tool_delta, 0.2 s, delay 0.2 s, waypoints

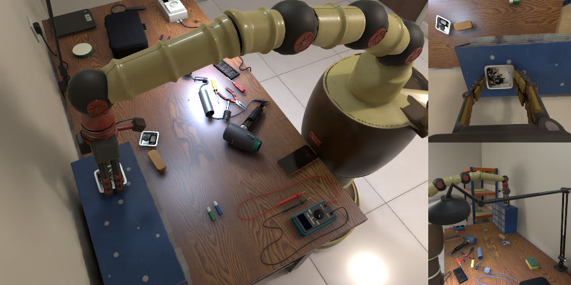R -251 692 375, -14 99 -7, 44 0 -90, 66. Camera 1020, 1 82 57, 100 -1 0

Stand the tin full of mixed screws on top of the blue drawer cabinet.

R501500504500500500490
